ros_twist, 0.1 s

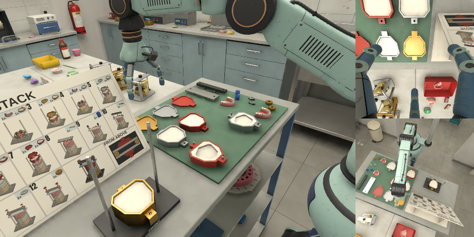R 625 170 175, -1 0 -100, 50 86 0, 136, tips 0 -76 147, 66 38 147, -66 38 147. Base. Camera 49 588 476, 59 -61 -53, -74 -67 -5

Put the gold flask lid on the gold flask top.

twist: {linear: {x: 0.003, y: -0.003, z: -0.237}, angular: {x: 0.00, y: 0.00, z: 0.00}}
gripper: {position: 0.137}
thumb: {thumb_x: 0.000, thumb_y: 0.000, thumb_z: 0.000}
index: {index_x: 0.000, index_y: 0.000, index_z: 0.000}
middle: {middle_x: 0.000, middle_y: 0.000, middle_z: 0.000}
cmd_vel: {linear: {x: 0.000, y: 0.000}, angular: {z: 0.00}}
